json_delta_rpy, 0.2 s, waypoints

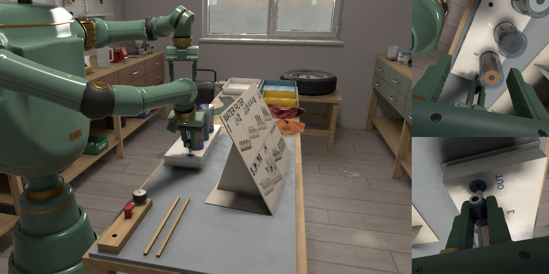R 464 168 98, -1 34 -94, -100 -1 0, 16. L 401 312 280, 0 0 -100, 98 22 0, 67. Base. Camera 773 -874 539, -22 91 -36, 97 23 0

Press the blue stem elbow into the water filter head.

{"right": {"position": {"x": 0.6, "y": -2.1, "z": 0.0}, "rotation": {"roll": 0.2, "pitch": -0.6, "yaw": -0.9}, "grip": 0.08}, "left": {"position": {"x": 0.0, "y": -0.2, "z": -0.5}, "rotation": {"roll": 0.0, "pitch": 0.0, "yaw": 0.4}}, "base": {"forward": -0.1, "left": -0.6, "turn_left": 0.0}}
